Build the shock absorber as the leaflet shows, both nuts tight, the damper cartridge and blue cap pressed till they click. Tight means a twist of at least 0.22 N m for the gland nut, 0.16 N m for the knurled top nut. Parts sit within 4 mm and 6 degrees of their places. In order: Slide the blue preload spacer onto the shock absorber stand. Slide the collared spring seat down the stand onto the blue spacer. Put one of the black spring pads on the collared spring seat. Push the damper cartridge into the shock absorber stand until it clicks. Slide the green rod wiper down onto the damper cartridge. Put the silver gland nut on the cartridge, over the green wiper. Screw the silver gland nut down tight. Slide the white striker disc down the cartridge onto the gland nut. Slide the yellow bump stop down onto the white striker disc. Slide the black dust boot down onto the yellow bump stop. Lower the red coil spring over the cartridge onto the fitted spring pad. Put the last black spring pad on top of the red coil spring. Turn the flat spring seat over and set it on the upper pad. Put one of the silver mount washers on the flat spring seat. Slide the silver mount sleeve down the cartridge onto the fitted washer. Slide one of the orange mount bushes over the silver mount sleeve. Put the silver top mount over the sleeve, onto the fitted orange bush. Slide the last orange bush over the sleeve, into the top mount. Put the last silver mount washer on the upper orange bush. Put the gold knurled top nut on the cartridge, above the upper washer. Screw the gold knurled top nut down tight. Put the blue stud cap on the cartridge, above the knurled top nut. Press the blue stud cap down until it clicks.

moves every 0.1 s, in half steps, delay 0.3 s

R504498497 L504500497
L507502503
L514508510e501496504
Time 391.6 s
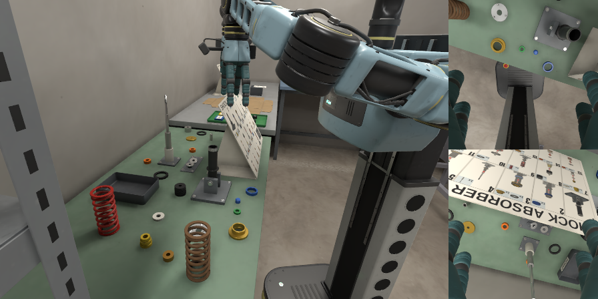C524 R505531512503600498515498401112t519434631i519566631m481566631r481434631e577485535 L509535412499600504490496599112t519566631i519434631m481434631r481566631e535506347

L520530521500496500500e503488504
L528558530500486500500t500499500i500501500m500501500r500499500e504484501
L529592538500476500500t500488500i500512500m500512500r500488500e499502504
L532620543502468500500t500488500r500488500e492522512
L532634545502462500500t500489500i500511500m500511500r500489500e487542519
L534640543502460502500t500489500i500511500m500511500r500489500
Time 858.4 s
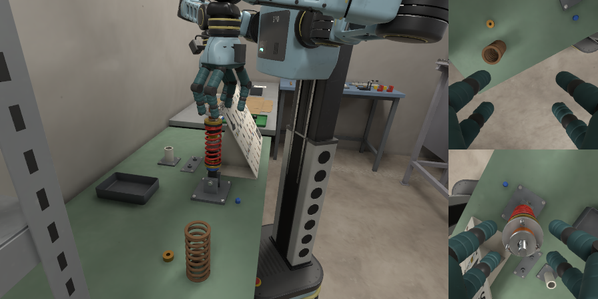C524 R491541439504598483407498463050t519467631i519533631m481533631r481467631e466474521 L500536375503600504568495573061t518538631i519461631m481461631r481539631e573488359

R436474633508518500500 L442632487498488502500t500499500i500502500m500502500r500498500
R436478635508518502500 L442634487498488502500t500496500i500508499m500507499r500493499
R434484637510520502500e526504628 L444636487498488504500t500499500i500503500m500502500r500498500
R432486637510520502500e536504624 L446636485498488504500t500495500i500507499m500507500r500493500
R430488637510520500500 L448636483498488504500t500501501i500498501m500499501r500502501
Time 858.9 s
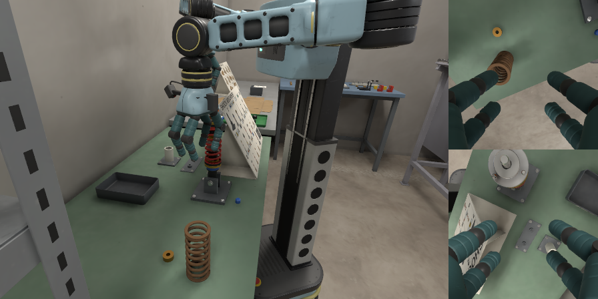C524 R479533462502599486404498473050t519467631i519533631m481533631r481467631e465471545 L488559372503600504562494578047t518531631i519468631m481468631r481531631e561491359

R430488637510520500500 L450638481498488504500t500501500i500498500
R430490637510520500500 L452636483498488504500t500502500
R430492635510518500500 L454634485498488504500
R436494629510518500500 L456626489498488504500i500499500
R443496619510516500500 L458614491498490504500
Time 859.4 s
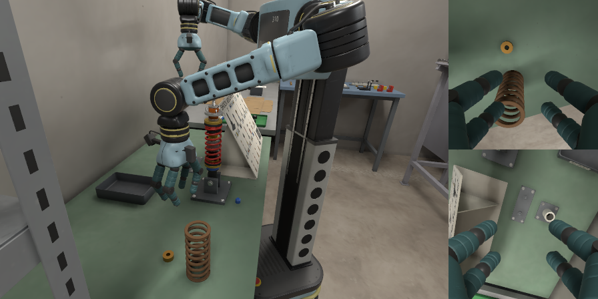C524 R465531488499600490401498485050t519467631i519533631m481533631r481467631e472473570 L477586368503600505556494583042t518529631i519472631m481471631r481528631e546501363

R453496599508514500500 L466594494498490502500
R465498578508510500500 L476572496
R477498548 L488546498
R490498526504504502500
hold
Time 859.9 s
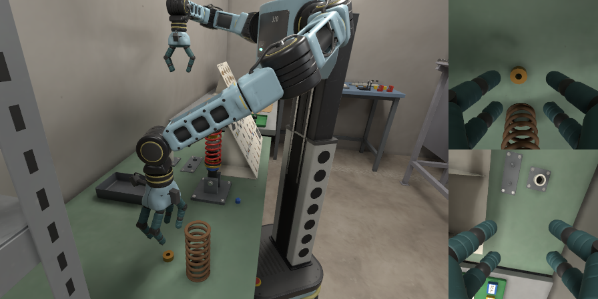C524 R452529513499600495400499497050t519467631i519533631m481533631r481467631e482479586 L468610366502600505549495587044t518530631i519470631m481470631r481530631e532514374

hold
L502500500
R502500500
hold
hold
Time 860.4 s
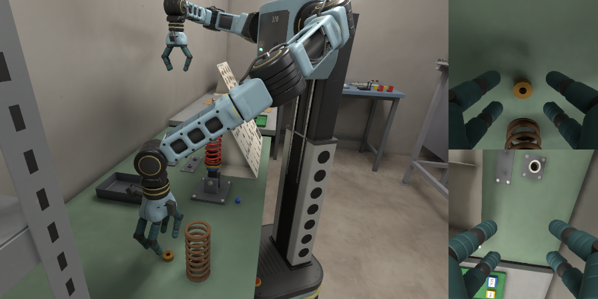C524 R449529519498600497400498500050t519467631i519533631m481533631r481467631e485480589 L466616366502600504548495588044t518530631i519470631m481470631r481530631e528518379

hold
R504498498
hold
R504500498
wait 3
R502498500 L502512500
L502528500
L502542500
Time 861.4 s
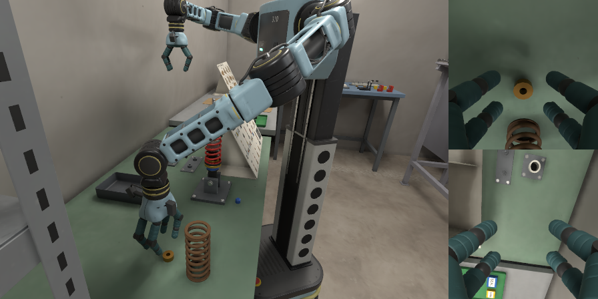C524 R449529518498600498400498500050t519467631i519533631m481533631r481467631e485480589 L466616366502600504548496588044t518530631i519470631m481470631r481530631e528518379

L502548500
L504544500
L504534500
L504522500
hold
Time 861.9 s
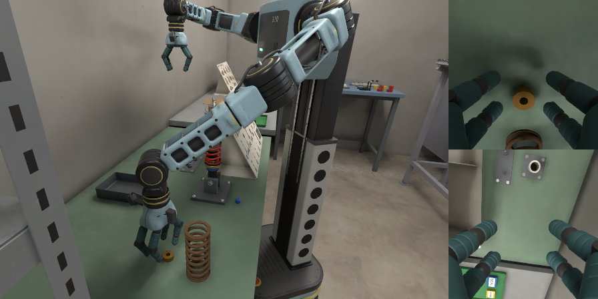C524 R449529518498600498400498500050t519467631i519533631m481533631r481467631e484480589 L466622365502600504548495588044t518530631i519470631m481470631r481530631e526522384

hold
hold
hold
hold
Lt500494500i500506500m500506500r500494500
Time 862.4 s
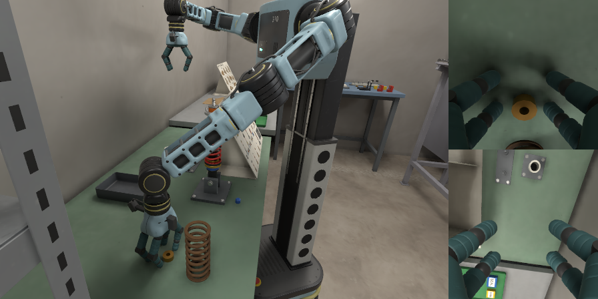C524 R449529519498600497400498500050t519467631i519533631m481533631r481467631e484480589 L466626365502600504548496588044t518530631i519470631m481470631r481530631e523526390

Lt500488500i500512500m500512500r500488500
Lt500488500m500512500r500488500
Lt500495499i500508498m500509498r500491498
Lt500486495i500522492m500523492r500477492
L504502500t500480490i500531484m500533483r500467483
Lt500483492i500525487m500531484r500469484
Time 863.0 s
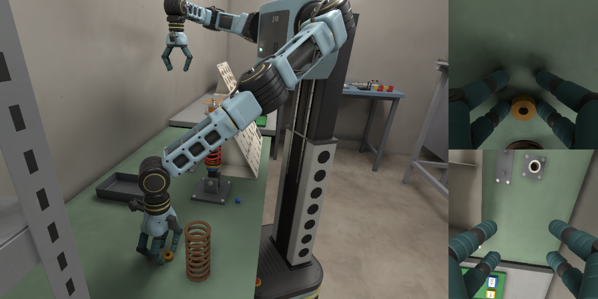C524 R449529519498600497400498500050t519467631i519533631m481533631r481467631e484480589 L466626365502600504548496588023t518519631i519480631m481479631r481521631e523526391

L504498500t500495498i500509496m500526488r500474488
L504496500t500510505i500486507m500502501r500498501
L504490502
L504482502i500488505r500497501
L502472502m500504500r500495500
